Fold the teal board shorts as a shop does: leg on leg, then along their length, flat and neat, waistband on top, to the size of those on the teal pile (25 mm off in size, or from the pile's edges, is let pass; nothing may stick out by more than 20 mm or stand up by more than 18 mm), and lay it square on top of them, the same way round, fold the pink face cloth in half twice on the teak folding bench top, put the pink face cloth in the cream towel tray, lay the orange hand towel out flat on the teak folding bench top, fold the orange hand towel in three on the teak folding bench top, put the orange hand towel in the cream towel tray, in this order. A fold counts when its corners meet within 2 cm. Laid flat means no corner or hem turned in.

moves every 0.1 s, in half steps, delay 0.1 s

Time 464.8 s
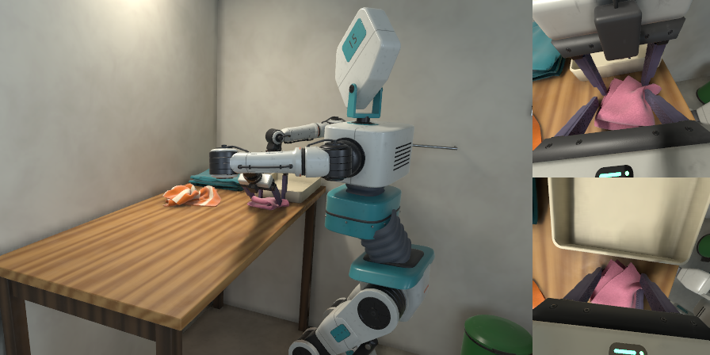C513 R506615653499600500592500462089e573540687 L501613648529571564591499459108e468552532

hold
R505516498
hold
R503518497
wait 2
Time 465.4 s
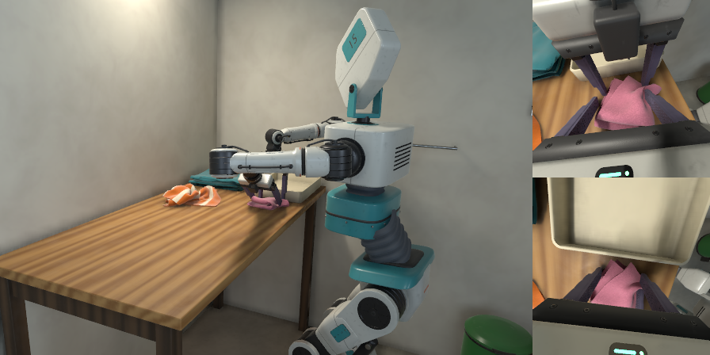C513 R506615653500600499593500462089e573540687 L501613648529571564591499459108e468552532

hold
R505512498
R505506498
R501504497
R496504500
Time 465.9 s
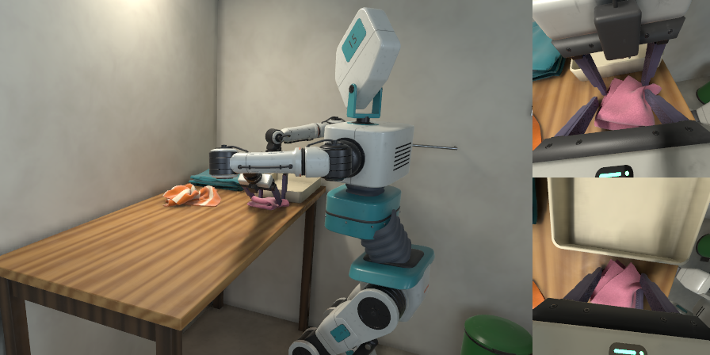C513 R506614653500600499592500462089e573540687 L501613648530571564591499459108e468552532

R490506502
R486506504 L496502502
R485504505500500500497
R485504506501500502509
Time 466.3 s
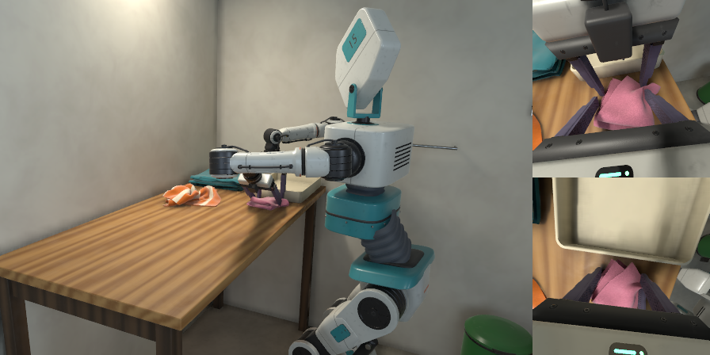C513 R504614654500600499593499462091e572540686 L501613648529571564591500459108e468552532

R485506506
R485504506
R484504507
R485506506501500502490
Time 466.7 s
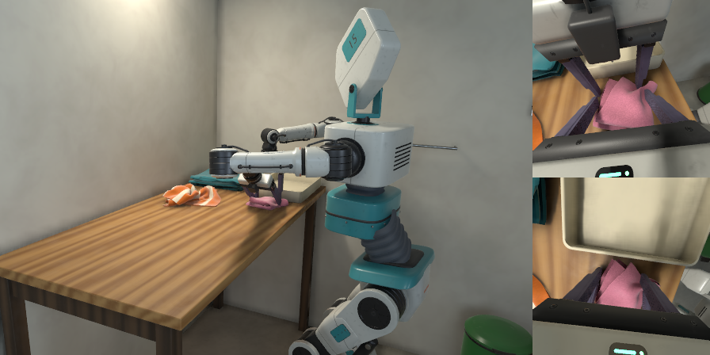C513 R502614655500600499593499462090e570541685 L501613648529571564591500459108e468551532

R485504506
R484504507
R484506507501500502509 L500502500500500500500
R485504505
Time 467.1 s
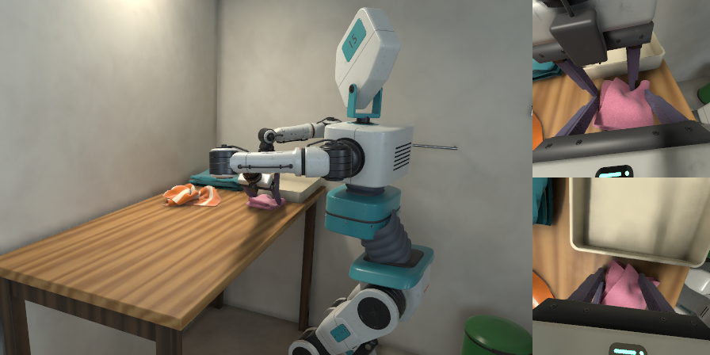C513 R499614656501600499593499463081e569541684 L501613648529571564591500459108e468551532

R484504507
R484504507
R485504506
R485504506
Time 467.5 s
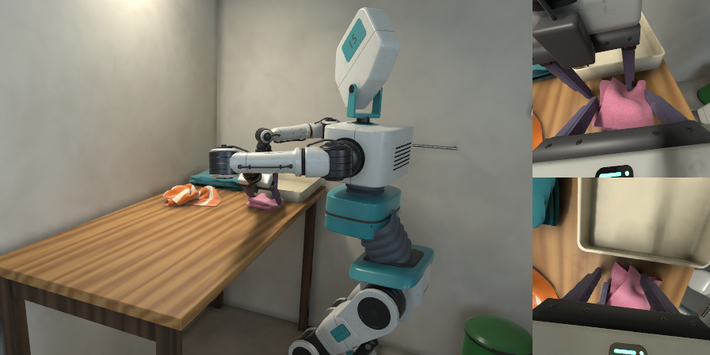C513 R496614657501600499593499463090e567541682 L501613648529571565591500459108e468551532

R485504506
R484504507
R487504506
R493504503
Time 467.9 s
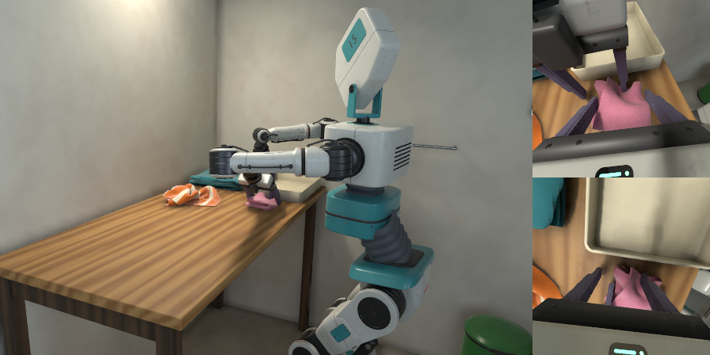C513 R493615658501600499593499463090e565541681 L501613648529571564591500459108e468551532

hold
hold
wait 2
R496498502 L498500501500500500504
R497494503503502503500 L496498502500500500510
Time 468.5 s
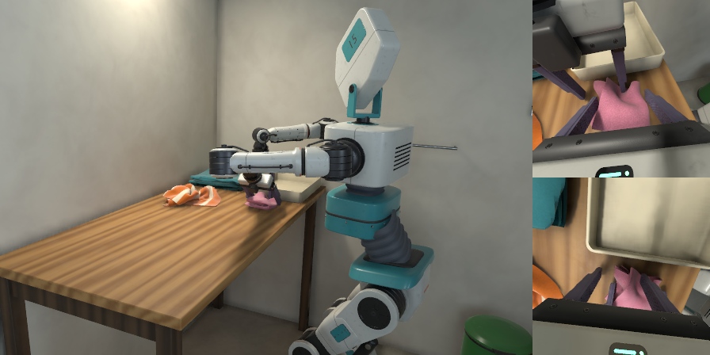C513 R493615658501600499593499463090e564541681 L501613648529571564591500459108e468551532

R499486503 L495494502
R501476502503500501491 L494490501500500500515
R503466501 L493482499500498500500
R505460502501500502480 L493476499500496500503
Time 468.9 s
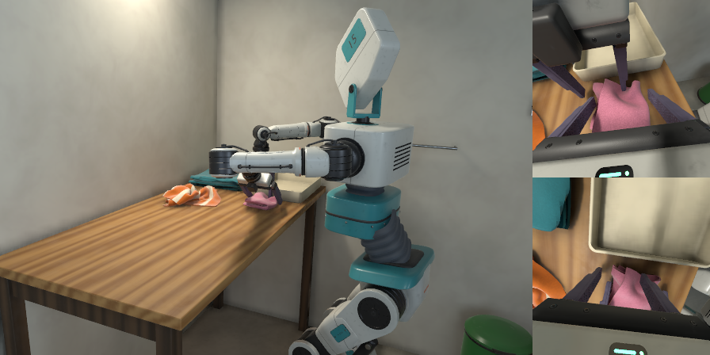C513 R493611659500600500592500462090e565540681 L500612649529571564591500459123e468551532

R513462505 L491470495500496500500
R519468505500500500489 L490470491500494500487
R520474502 L489472485496496502500
R522484499500500500494 L489474481491500504475
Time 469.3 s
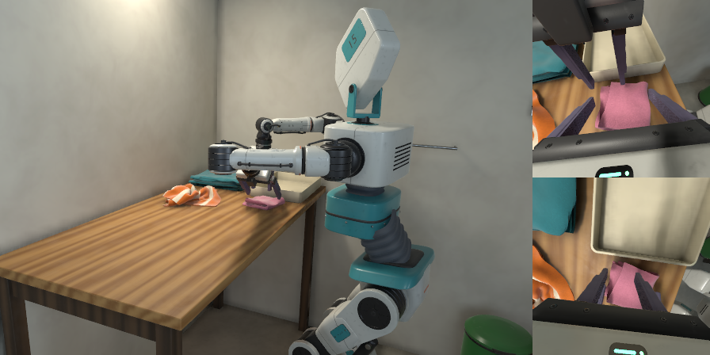C513 R496603660499600501593502462062e568536683 L498606648526571566593500463126e468547530

R525490498 L485474476489500505500
R526492495499500498495 L481478471491500504467
R524494494 L483482470493500503500
R520498496 L487486475493500503497
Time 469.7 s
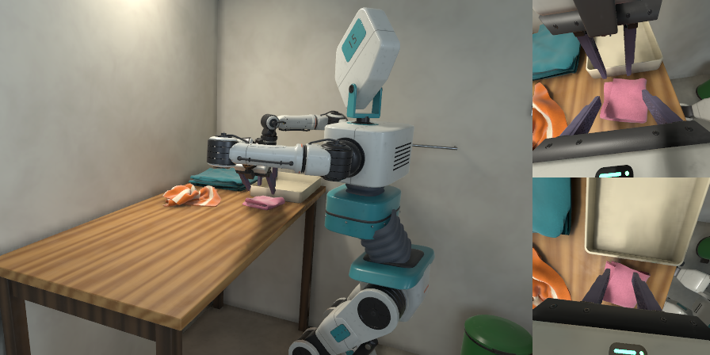C513 R501600659499600501592502462051e572534685 L494600642524576561593500463093e467542527

R514500498 L490490482494500501500e500484491
R508500499 L493494490e501488497
R504500498 L496498495498500501500
hold
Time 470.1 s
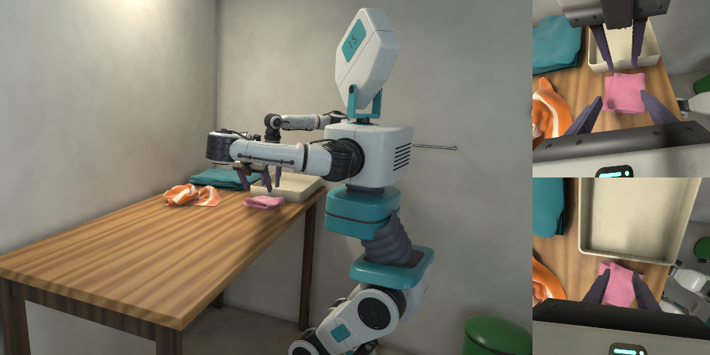C513 R504600658499600501592501462051e574534687 L492598638523578558593500463090e467539525

hold
hold
R497500499500500500497 L497500503500500500497
L494500507502500499488
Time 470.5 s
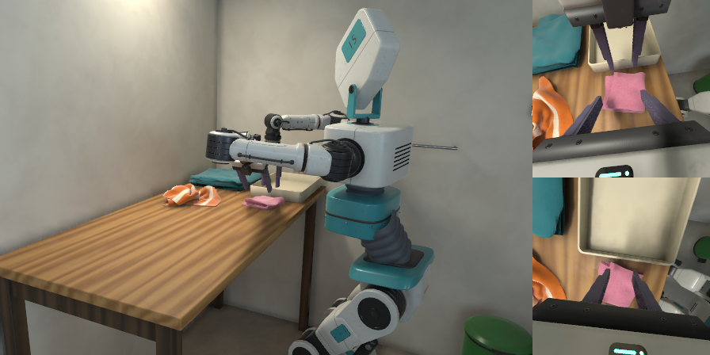C513 R504600658499600501592501462051e574534687 L492598638523579557593500463090e467539525

R498502501500500500493 L492502512
R498502501500500500486 L490502517502502499475
R496504500 L486502523504502498500
R496504500500498500493 L483504527504500498485
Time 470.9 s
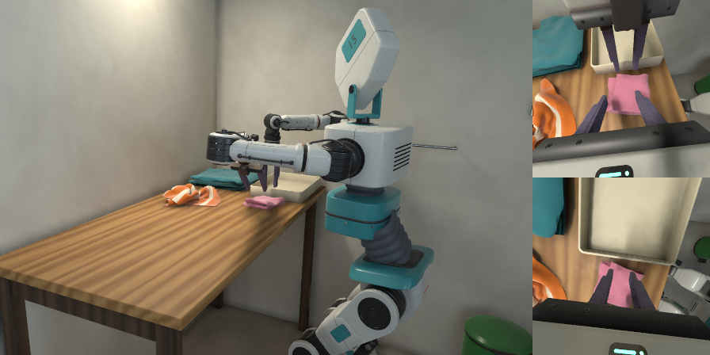C513 R504600658499600501592501462037e574534686 L490598641524578558593500462065e467540527

R496506500 L484508529504500500500
R496506500500500500492 L486510528506500499486
R496508500 L487510525
R496508500500500500493 L489512524504500498486
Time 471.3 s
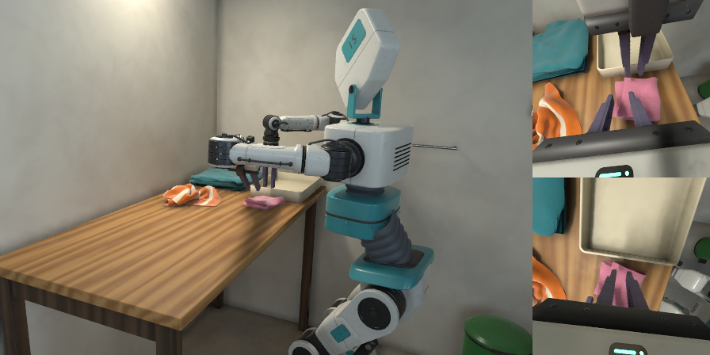C513 R503601658499600501593501463022e573535686 L486600647525576561593500462036e468543531

R496508502 L491512524505498498500
R497508499499500498494 L493514523505498498491
R497510499 L494516520504500498500
R497510499 L498518520504500500495
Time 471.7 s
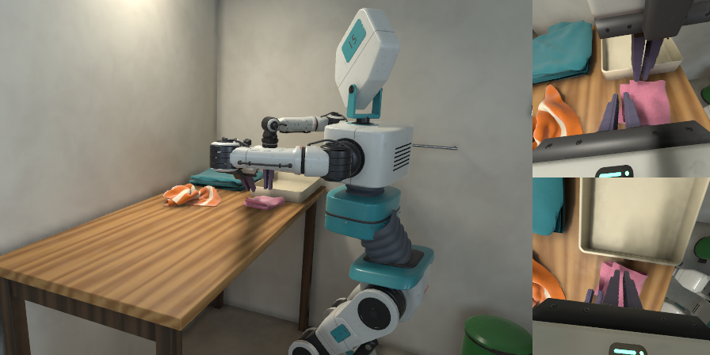C513 R502603658500600500593500463009e572536685 L485602652526573563593500463012e468547534

R497512499 L500524520504500500500
R497514499501500502491 L498528516504500498495
R497516499 L498528512
R499516498 L501526508502500499500
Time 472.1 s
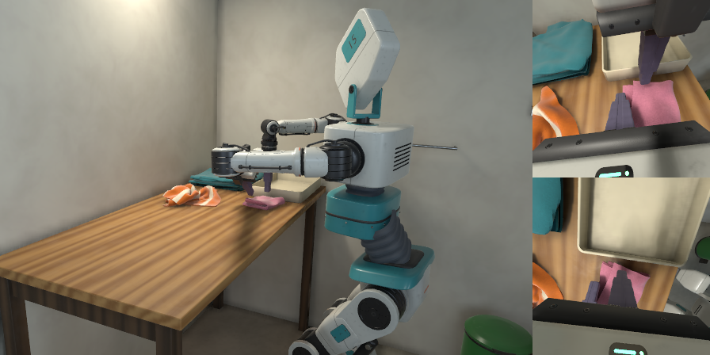C513 R501606658500600501593500463000e571537685 L484608656527571565593500462000e469551537

R499516498 L502524505
R500514500 L499520503
R500510500 L498514501
R500508500 L500510500
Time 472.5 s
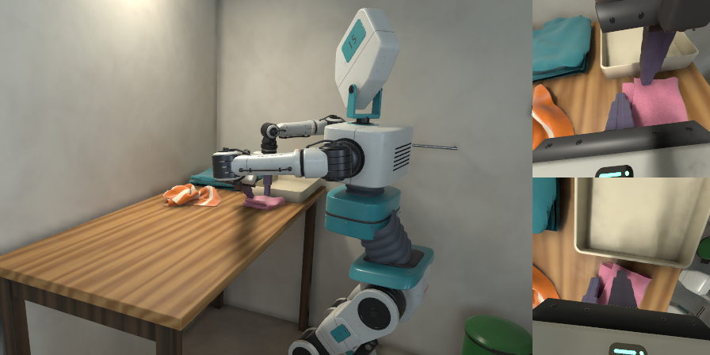C513 R501609658500600501593501463000e571539685 L484613657527571565593500462000e470555539

hold
hold
hold
R498508501499500498500
R499514503
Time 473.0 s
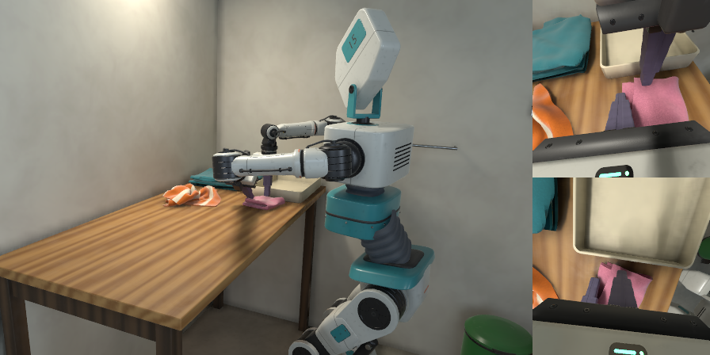C513 R501610658500600501593501463000e571539685 L485613657527571566593500462000e470555539

R501516502
R501512502
R496508502
R492504501
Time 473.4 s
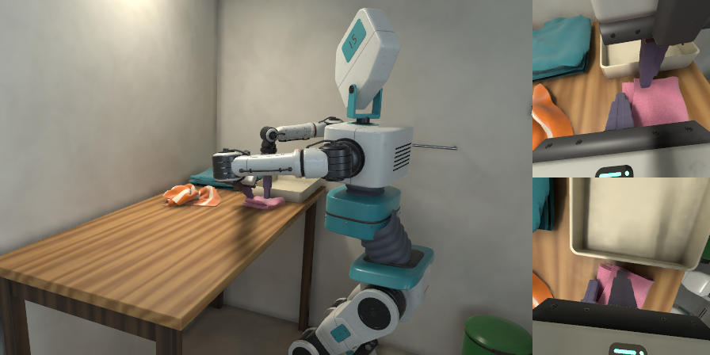C513 R501613658500600500593500463000e571541685 L485613657527571566593500462000e470555539

R490502502
R491500504
R490500502498500501500
R490502502
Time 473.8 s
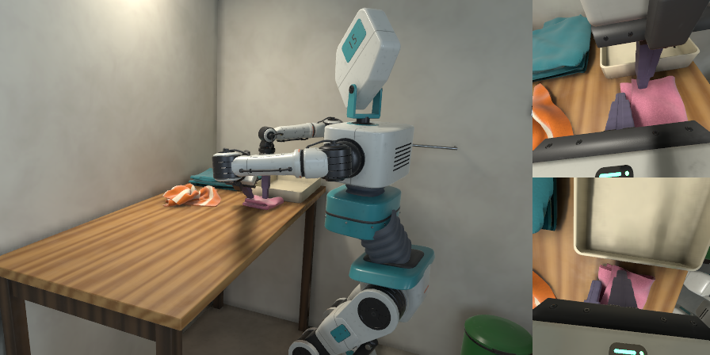C513 R499613658500600500593500463000e569541684 L484613657527571566593500462000e470555539

R488502503
R488502503
R491502504
R491502504
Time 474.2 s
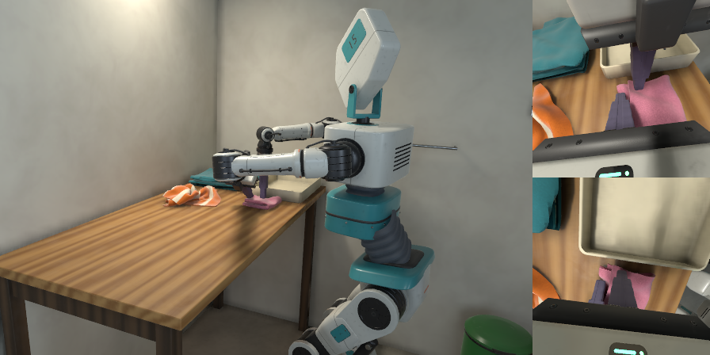C513 R497613659500600499593499463000e568541683 L484613657527570566593500462000e470555539

R490502502
R488500503
R488500503
R490502502
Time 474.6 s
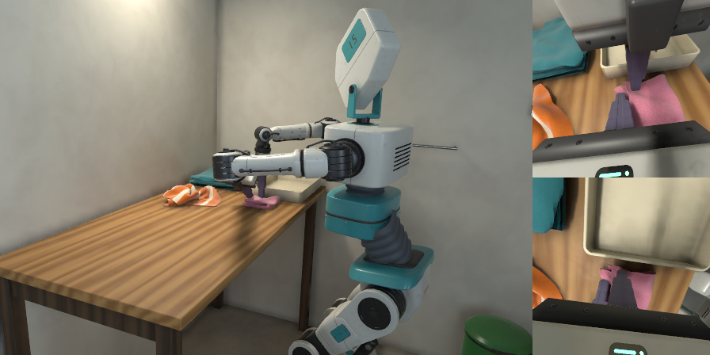C513 R495613659500600499593499463000e566541682 L484613657527570566593500462000e470555539

R495502502
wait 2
R496500502
R496500502503500501500
R498498501
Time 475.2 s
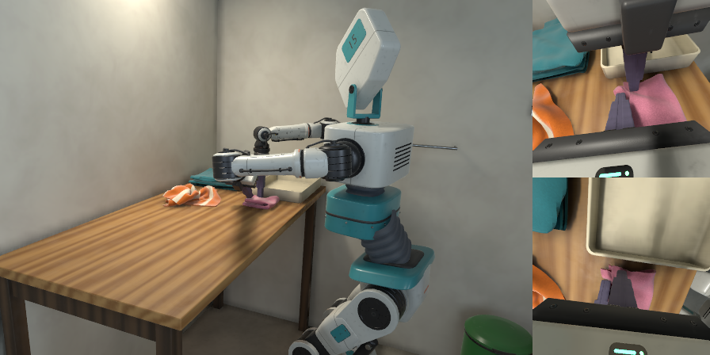C513 R494613660500600499593499463000e565541682 L484613657527570566593500462000e470555539

R498498501
R498498501
R498496501
hold
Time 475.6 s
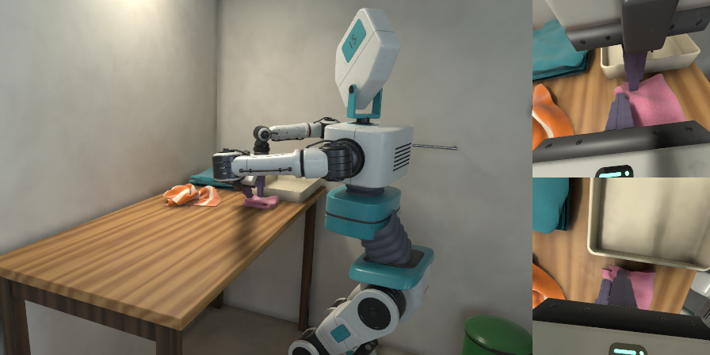C513 R494612660500600500593500463000e565541681 L484613657527570566593500462000e470555539

R500498500
R500498500
hold
hold
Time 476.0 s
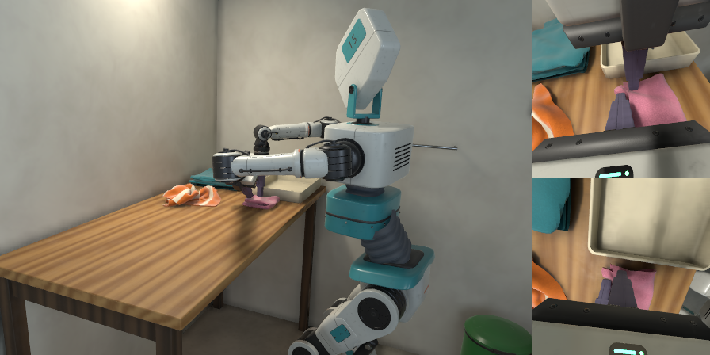C513 R494612660500600500593500463000e565541682 L484613657527570566593500462000e470555539

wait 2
R500496500
R500494500
R498490501 L502506499
R500486500
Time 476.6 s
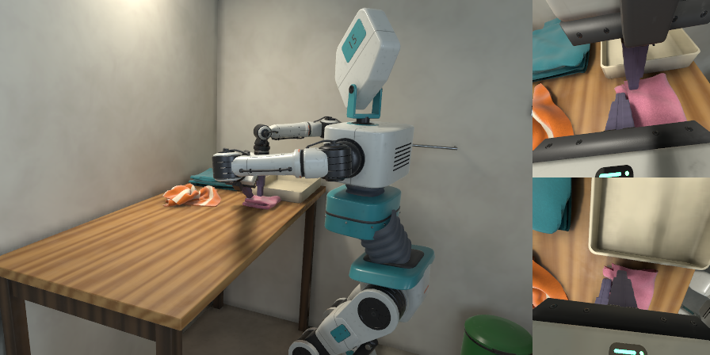C513 R494611660500600500593500463000e565540682 L484613657527570566593500462000e470555539

R502480499 L502506499
R504478500
R508478499
R514480498
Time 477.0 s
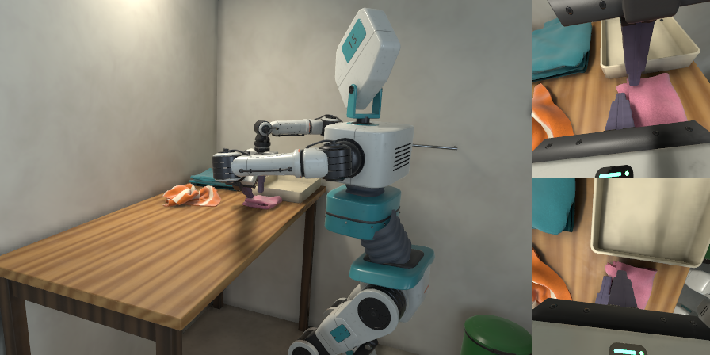C513 R494606660500600501593500463000e566538682 L484613657527570566593500462000e470555539

R518482496
R520484496 L500504500
R521486498 L497502499
R523490497 L495496498
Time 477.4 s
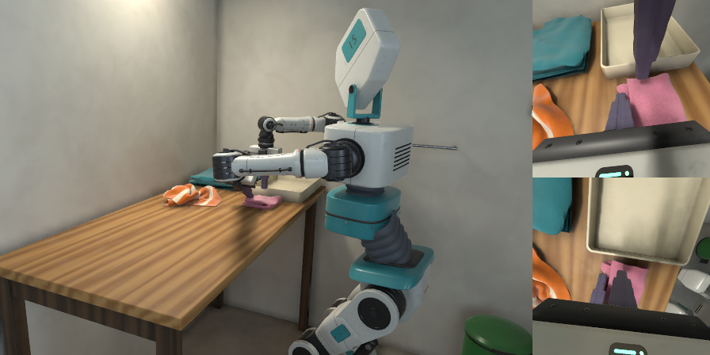C513 R498603659500600501593501463000e569536684 L484613657527570566593500462000e470555539

R524492496 L490492498
R525492493 L487486499
R523496492 L487484499
R521500493 L486482497
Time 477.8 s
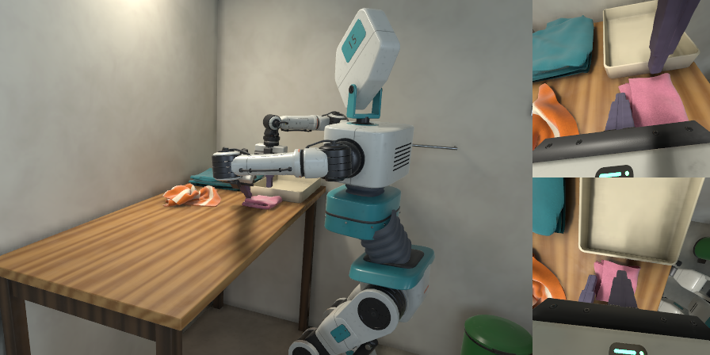C513 R504600658500600501593501463000e573535686 L482611657527571565593500462000e470555539

R521500493 L486482497
R521500493 L486482497
R516500493 L488484497
R512500493 L488486498
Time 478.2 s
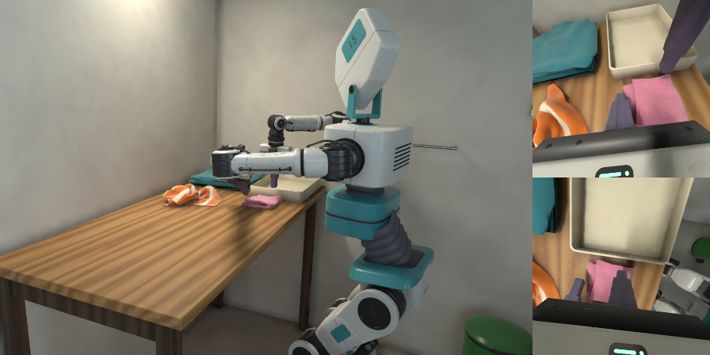C513 R508600656500600501593500463000e576535688 L479607656527571565593500462000e469553538

R509500496 L491488500
L495492498
R502500499
hold
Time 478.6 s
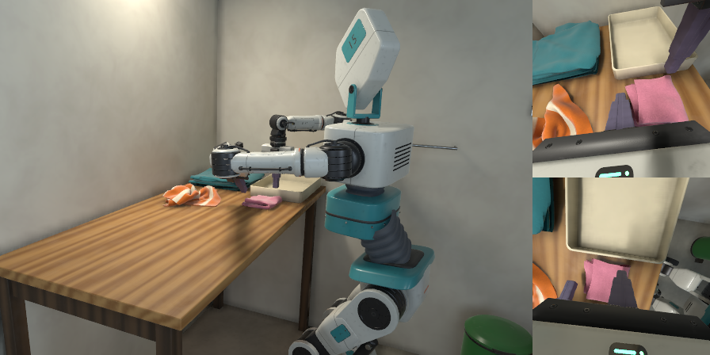C513 R510600655500600500593500463000e577535688 L477605656527571565593500462000e469552538

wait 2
R500502500 L502502504
R502502499498500501500 L503504507
R502504499 L503506512
R501506497 L505506515
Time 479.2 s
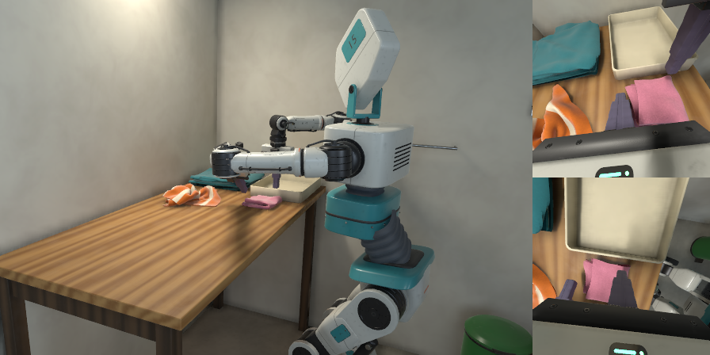C513 R510601655500600500593500463000e578535689 L478605657527571565593500462000e469552538

R503510497 L507510521
R503512497e500498500 L507514521
R503514497500502500500 L506518519
R502514495 L505520517
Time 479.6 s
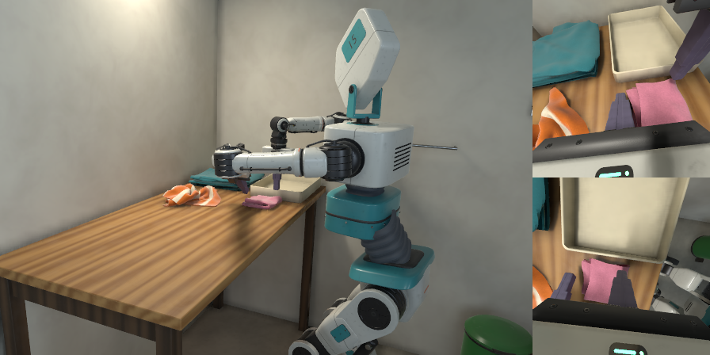C513 R511602655500600500593500463000e578535689 L479607660527571565593500462000e471554543

R502516495 L506524515
R501516497 L507524510
R499514498 L507518506
R499514498 L509510500
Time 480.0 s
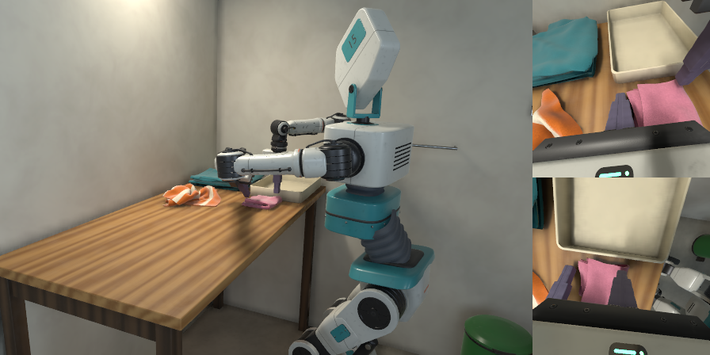C513 R511606654500600500592500462000e578537689 L480612664527571565592500462000e472556546

R500512500 L510506498
R500508500 L507502497
hold
hold
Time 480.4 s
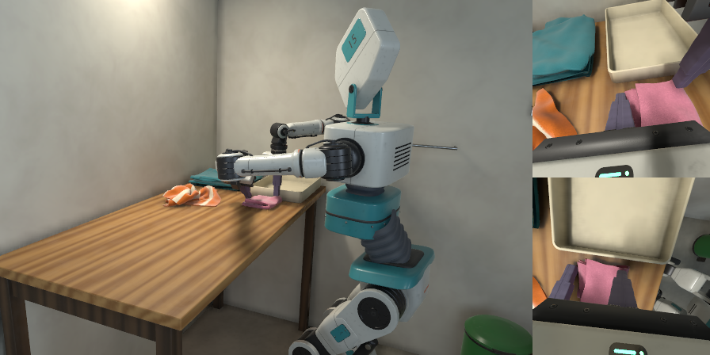C513 R511608654500600500592500462000e577538689 L482614664527571565593500462000e472557546

R500500500 L500500500
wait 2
R500506500500498500500
R498512501
R498514501
R496512502
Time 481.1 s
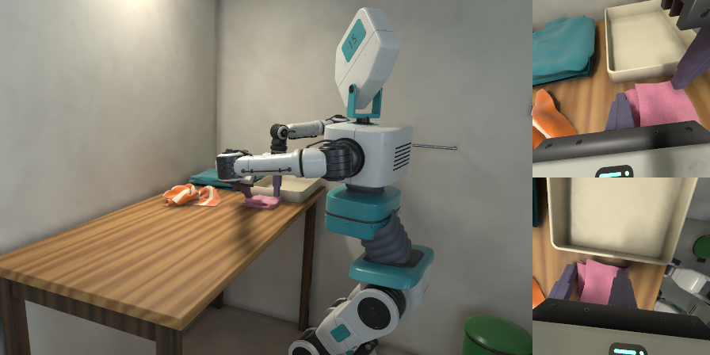C513 R511610654500600500593500463000e577538689 L482614664527571565593500462000e472557546

R495506502
R493502503
R490500502
R490500502
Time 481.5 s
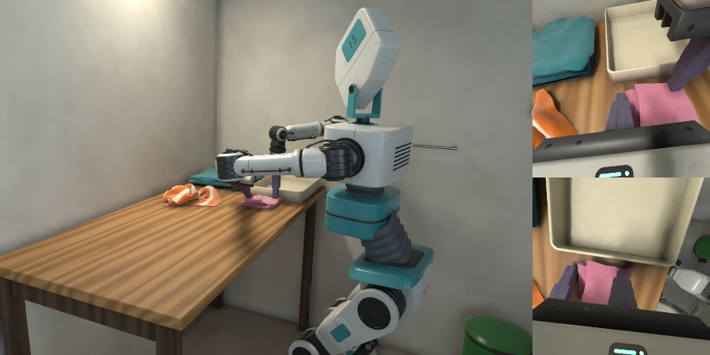C513 R510611654500600500593500463000e576539689 L482614664527571565593500462000e472557546

R492500501
R492500501
R492500501
R491500504
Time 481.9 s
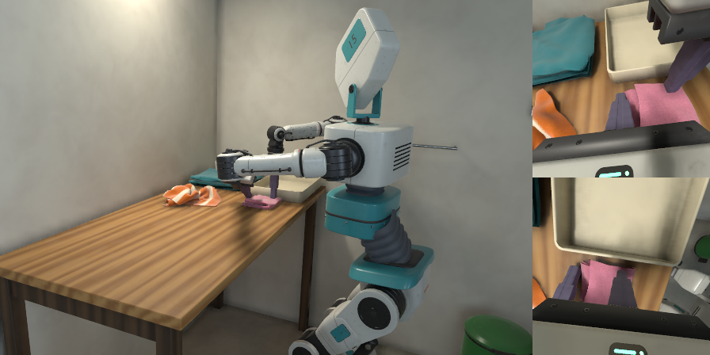C513 R508612654500600500593500463000e575539688 L482614664527571565593500462000e472557546

R491500504
R492500501
R492500501
R491500504
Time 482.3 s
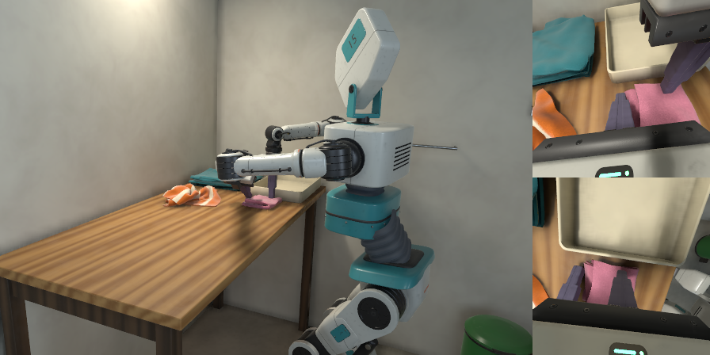C513 R506612655500600500593500463000e574540687 L482614664527571565593500462000e472557546

hold
hold
hold
R502496499
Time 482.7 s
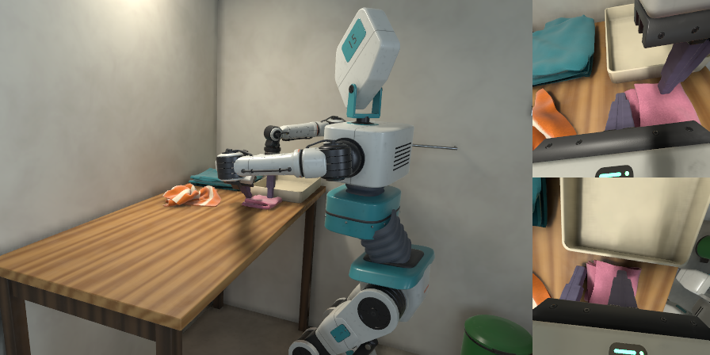C513 R505612655500600500593500463000e573540687 L482614664527571565593500462000e472557546

R504490498
R507484497502500499500
R513480494
R521484489
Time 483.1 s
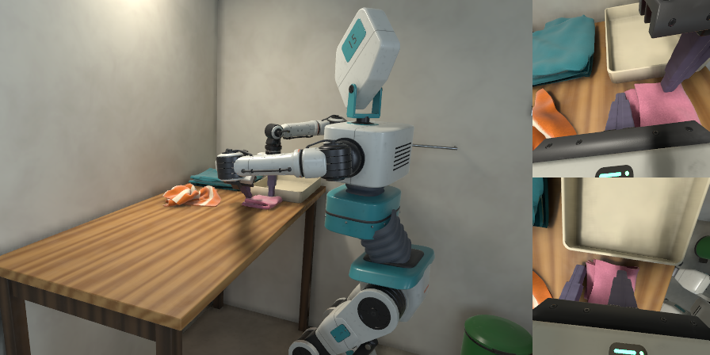C513 R506609655500600500593500463000e573539687 L482614664527571565593500462000e472557546

R529492485
R537496484
R540498482
R538502483
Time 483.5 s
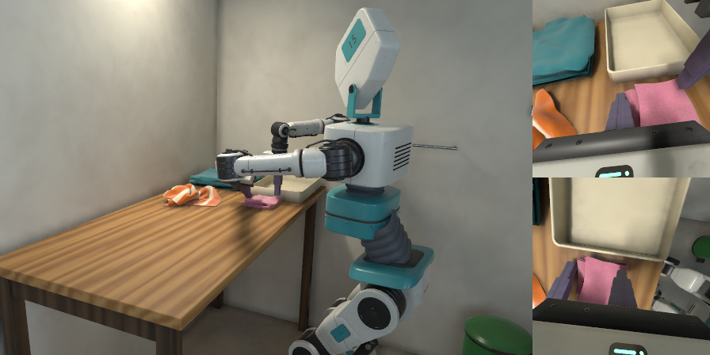C513 R513607652500600501593501463000e577537689 L482614664527571565593500462000e472557546

R535508485
R527520488499500498500
R520530491
R509532496
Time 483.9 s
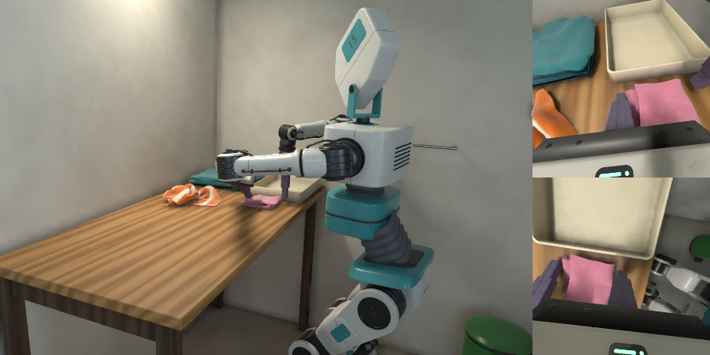C513 R520610649500600501593500463000e581538691 L482614664527571565593500462000e472557546

R502526499
R498518501
R496512502
hold
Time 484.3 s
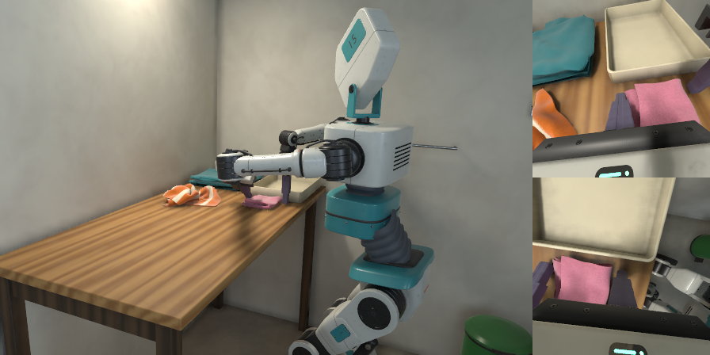C513 R520615648500600500593500463000e581541691 L482614664527571565593500462000e472557546

R500502500
hold
hold
R495500502
R491498504
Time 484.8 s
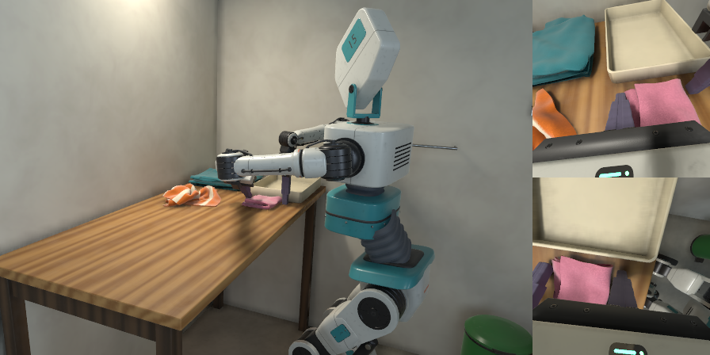C513 R520616648500600500593500463000e581541691 L482614664527571565593500462000e472557546

R491498504
R491498504
R491498504
R491498504
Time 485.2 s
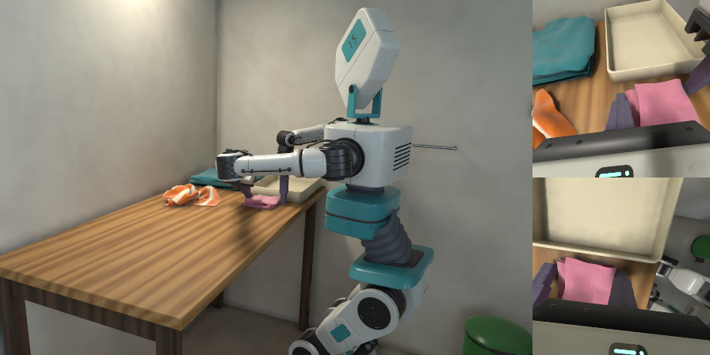C513 R518615649500600500593500463000e580541690 L482614664527571565593500462000e472557546

R491498504
R488498503e497494499
R488498503e497494499
R491498504e497498499
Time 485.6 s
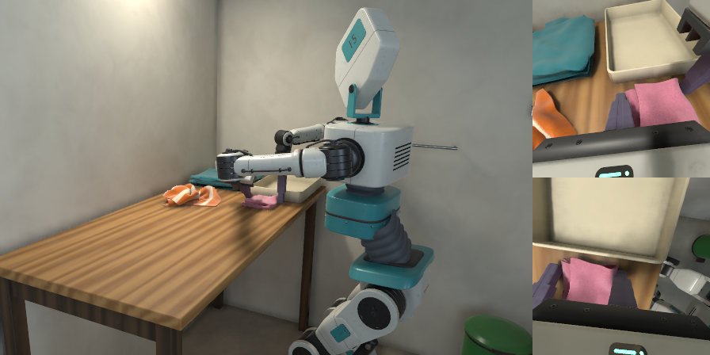C513 R516615650500600500593500463000e579541690 L482614664527571565593500462000e472557546

R491500504e497500499
R491500504e497500499
R491498504e497500499
R489498505e497500499
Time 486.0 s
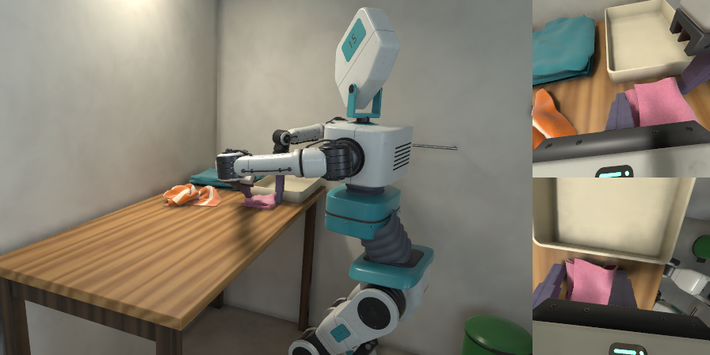C513 R514615651500600500593500463000e578541689 L482614664527571565593500462000e472557546

R489498505e494498496
R490498502e494496496
hold
hold
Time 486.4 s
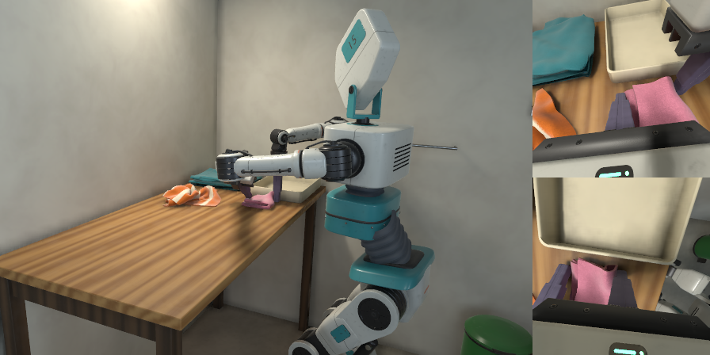C513 R512614652500600500593500463000e576540689 L482614664527571565593500462000e472557546

hold
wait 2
R504500498
R509500496498500501500
R517500495
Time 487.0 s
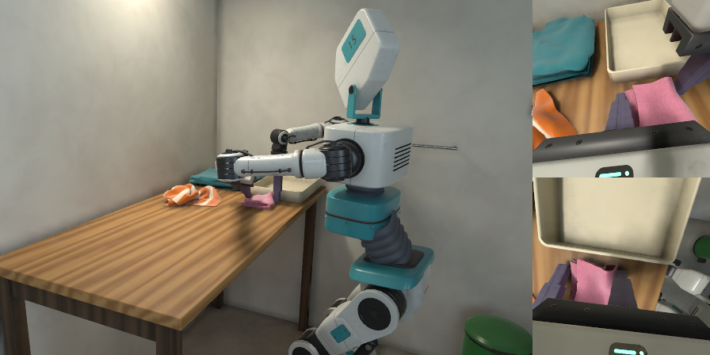C513 R512614652500600500593500463000e577540689 L482614664527571565593500462000e472557546

R523498492 L498500501
R524496490
R524492490 L496498500
R520482496 L491492500
